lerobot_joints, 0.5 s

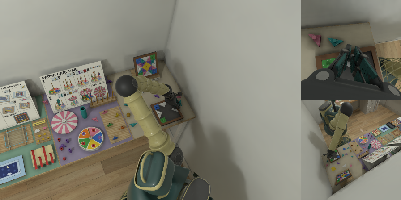R joints 137 5 -67 134 18 -24 75, 208 -667 850, -45 -23 -87, -46 89 0, 10. Torso joints 481. Base. Camera 63 311 2452, 18 -49 -85, -87 -49 10
{"j1.pos": 136.7, "j2.pos": 5.0, "j3.pos": -67.0, "j4.pos": 133.8, "j5.pos": 18.3, "j6.pos": -24.4, "j7.pos": 74.9, "grip.pos": 9, "t1.pos": 480.5, "forward.pos": 0.0, "left.pos": 0.0, "turn_left.pos": 0.0}

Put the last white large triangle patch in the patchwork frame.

{"j1.pos": 136.7, "j2.pos": 5.0, "j3.pos": -66.9, "j4.pos": 133.8, "j5.pos": 18.4, "j6.pos": -24.3, "j7.pos": 74.9, "grip.pos": 23, "t1.pos": 480.5, "forward.pos": 0.2, "left.pos": 0.0, "turn_left.pos": 0.0}
